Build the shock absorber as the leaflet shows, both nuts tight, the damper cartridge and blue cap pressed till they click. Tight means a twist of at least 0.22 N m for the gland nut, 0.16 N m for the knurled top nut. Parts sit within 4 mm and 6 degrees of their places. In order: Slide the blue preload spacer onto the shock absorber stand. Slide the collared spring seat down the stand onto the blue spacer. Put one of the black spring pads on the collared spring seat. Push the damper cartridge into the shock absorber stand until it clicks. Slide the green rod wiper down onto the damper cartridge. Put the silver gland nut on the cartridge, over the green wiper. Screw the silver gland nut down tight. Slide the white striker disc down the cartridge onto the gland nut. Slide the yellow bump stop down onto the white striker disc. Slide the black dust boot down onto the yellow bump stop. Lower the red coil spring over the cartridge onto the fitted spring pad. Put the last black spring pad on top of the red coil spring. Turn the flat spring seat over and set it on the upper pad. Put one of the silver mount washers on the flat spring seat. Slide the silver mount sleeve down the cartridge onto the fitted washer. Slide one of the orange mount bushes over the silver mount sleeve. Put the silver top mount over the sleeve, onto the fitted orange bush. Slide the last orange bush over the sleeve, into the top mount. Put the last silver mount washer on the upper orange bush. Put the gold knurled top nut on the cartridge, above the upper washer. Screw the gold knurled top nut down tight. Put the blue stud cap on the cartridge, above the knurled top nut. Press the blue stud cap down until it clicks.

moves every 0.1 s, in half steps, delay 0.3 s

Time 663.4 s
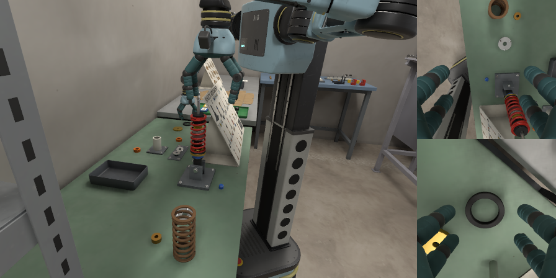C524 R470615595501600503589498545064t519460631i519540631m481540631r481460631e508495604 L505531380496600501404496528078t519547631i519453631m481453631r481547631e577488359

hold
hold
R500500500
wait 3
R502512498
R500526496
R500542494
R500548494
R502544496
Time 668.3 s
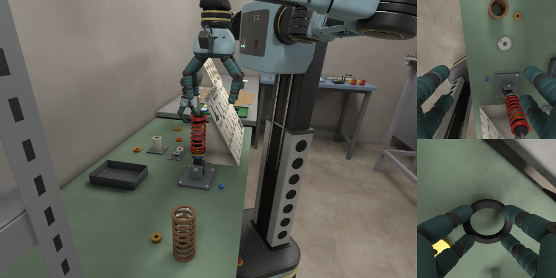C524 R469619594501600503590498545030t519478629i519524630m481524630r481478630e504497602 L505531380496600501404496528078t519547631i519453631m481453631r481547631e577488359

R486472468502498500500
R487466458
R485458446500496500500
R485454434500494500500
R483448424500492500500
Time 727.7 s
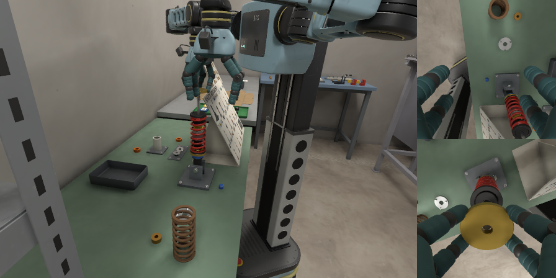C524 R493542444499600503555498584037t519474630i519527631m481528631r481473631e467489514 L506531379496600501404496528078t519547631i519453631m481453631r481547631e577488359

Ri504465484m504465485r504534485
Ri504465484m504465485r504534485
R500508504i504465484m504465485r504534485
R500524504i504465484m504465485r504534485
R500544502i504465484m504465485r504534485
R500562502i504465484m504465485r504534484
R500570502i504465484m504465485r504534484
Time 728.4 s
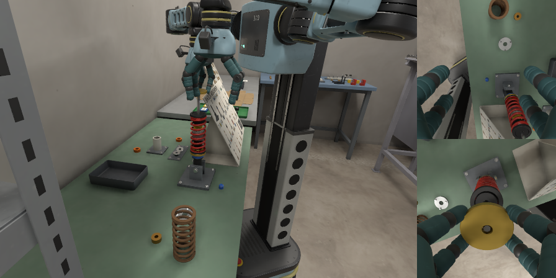C524 R493543444499600503555498584037t519474630i519527630m481528631r481473631e467490514 L506531379496600501404496528078t519547631i519453631m481453631r481547631e577488359

R500570504i504465484m504465485r504534485
R502562504i504465484m504465485r504534485
R502548504i504465484m504465485r504534484
R502534504i504465484m504465485r504534484
Ri504465484m504465485r504534484
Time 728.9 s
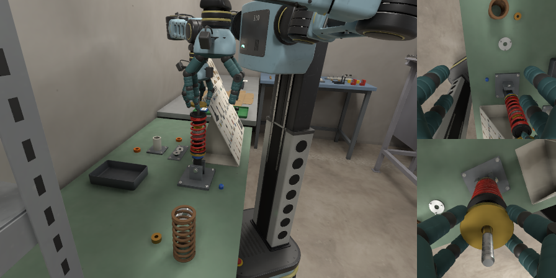C524 R493556444499600504555498584037t519474630i519527630m481528631r481473631e467495514 L506531379496600501404496528078t519547631i519453631m481453631r481547631e577488359

Rt499511497i502481494m502481494r502519494
Rt500501500i500501500m500501500r500500501
Rt500498500i500502500m500502500r500498500
R500500502t500496500i500504500m500504500r500496500
Rt500490500i500510500m500509500r500490500
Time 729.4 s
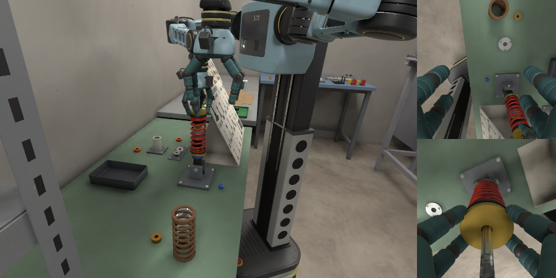C524 R493560444499600503555498584038t519473630i519528630m481528631r481473631e467497514 L506532379496600501404496528078t519547631i519453631m481453631r481547631e577488359

Rt500488500i500512500m500511500r500488500
Rt500492500i500508500m500508500r500492500
Ri500503500m500503500
hold
hold
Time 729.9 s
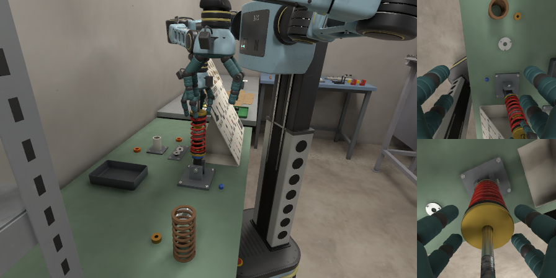C524 R492560444499600503555498584061t519461631i519539631m481539631r481462631e467497514 L506531379496600501404496528078t519547631i519453631m481453631r481547631e577488359

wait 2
R492486512
R480472522500498500500t500506500i500494500m500494500r500506500
R464452538500486500500t500513500i500488500m500488500r500512500
R451440547500474500500t500513500i500488500m500488500r500512500
R445434557500460500500t500502500i500496500m500496500r500504500
R445438563500452500500t500509498i500484497m500484497r500516497
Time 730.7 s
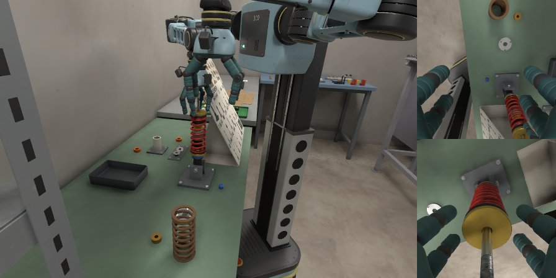C524 R491558446499600503554498584058t519463631i519537631m481537631r481463631e467496515 L506532379496600501404496528078t519547631i519453631m481453631r481547631e577488359

R445444571500448500500t500502500i500496500m500496499r500505499
R447454577500448500500t500512498i500484496m500483496r500517496
R447472585500446500500t500499501i500503501m500503501r500497501
R451494591502446500500
R457522591502446500500i500507502
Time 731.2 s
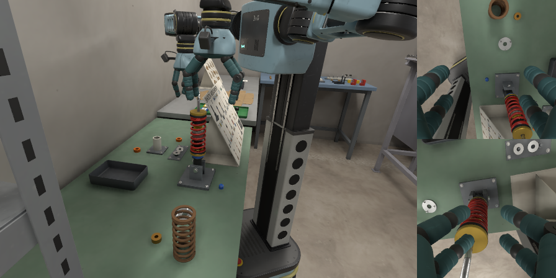C524 R478546458498600502526499597028t519477630i519521630m481521629r481480630e463490532 L506532379496600501404496528078t519547631i519453631m481453631r481547631e577488359

R467546586502446500500
R475568576502448500500
R481580564502448500500
R487590554500446500500e511530544
R491594544500446500500
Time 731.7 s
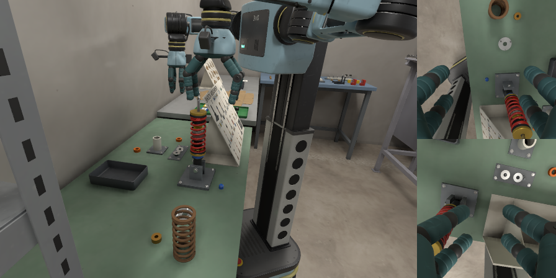C524 R470548473497600501493499600034t519475631i519525631m481525631r481475631e463491546 L506531379496600501404496528078t519547631i519453631m481453631r481547631e577488359

R496600538500446500500
R498602532500446502500
R498604528500448502500
R498604524500448502500
R498604522500448500500
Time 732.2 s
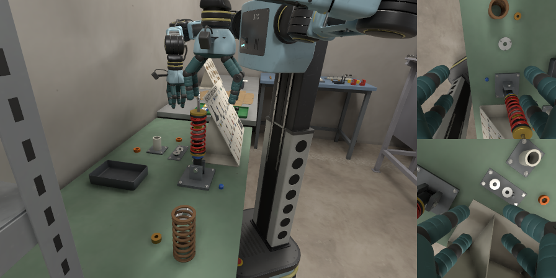C524 R466569482497600501454498589034t519475631i519525631m481525631r481475631e465499556 L506531379496600501404496528078t519547631i519453631m481453631r481547631e577487359

R496604520498446500500
R496606516498446500500
R496606514498446500500
R498606510498446502500
R500604508498448502500
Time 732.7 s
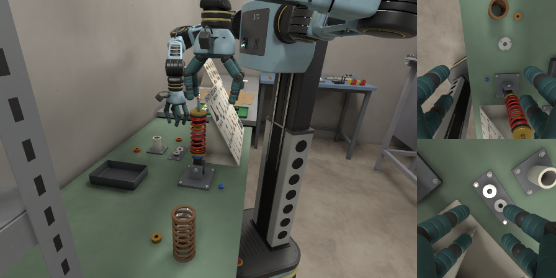C524 R465587485497600500428498569034t519475631i519525631m481525631r481475631e466505556 L506531379496600501404496528078t519547631i519453631m481453631r481547631e577487359

R500596506498452502500
R500582506500460502500
R502554504500472500500
R502530504
hold
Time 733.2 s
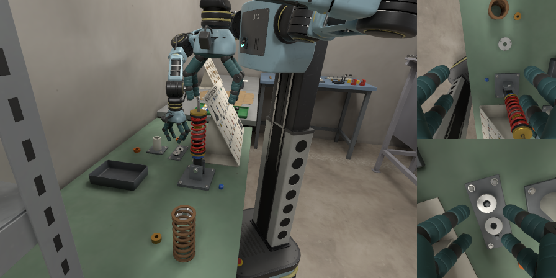C524 R464608486498600499408498540034t519475631i519525631m481525631r481475631e468513552 L506531379496600501404496528078t519547631i519453631m481453631r481547631e577487359

hold
hold
hold
R500512500
R500526498e500510486
R498540498e502518480
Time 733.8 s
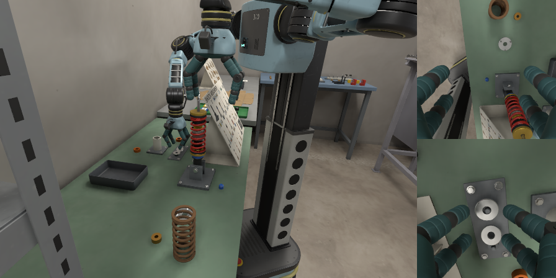C524 R464613486498600499405498532034t519475631i519525631m481525631r481475631e468516550 L506531379496600501404496528078t519547631i519453631m481453631r481547631e577487359

R498546498498500502500e504522480
R498540500
R500532500
R500520502
R502512502500500500500
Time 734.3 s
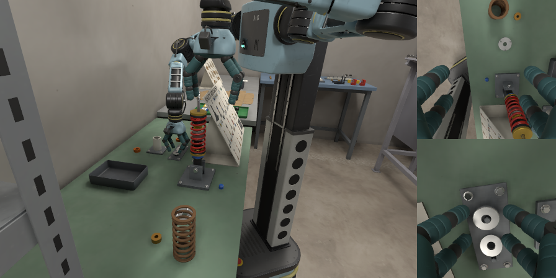C524 R464620485498600499405498532034t519475631i519525631m481525631r481475631e469518548 L506532379496600501404496528078t519547631i519453631m481453631r481547631e577488359

hold
hold
hold
Rt500505500i500495500m500495500r500506500
Rt500511500i500489500m500489500r500512500
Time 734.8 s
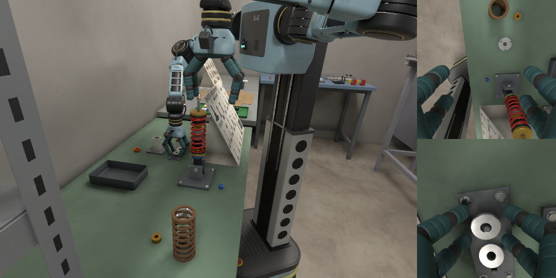C524 R464623485498600498405498532034t519475631i519525631m481525631r481475631e470521546 L506531379496600501404496528078t519547631i519453631m481453631r481547631e577488359

Rt500511500i500488500m500489500r500512500
Rt500502499i500496499m500496499r500504499
Rt500510496i500485494m500485494r500515494
Rt500517492i500474486m500473486r500526486
Rt500522489i500468481m500468481r500532480
Rt500517491m500474484r500529482
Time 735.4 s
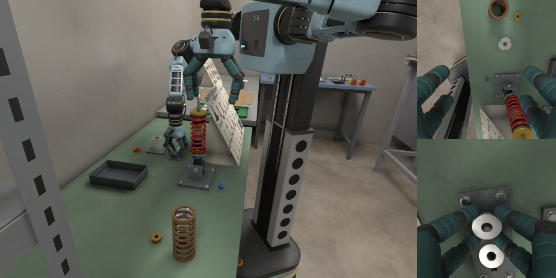C524 R464623485498600498405498532015t519484630i519515630m481516630r481485631e470521546 L506531379496600501404496528078t519547631i519453631m481453631r481547631e577488359

Rt499514493i500476486m500476486r500526484
R504500498t499507498i500479489m500479488r500525485
R504498498t499505499i500481491m500482490r500523487
R504492498t499504499i500483492m500484491r500521489
R504486498t499503500i500485493m500487493r500518491
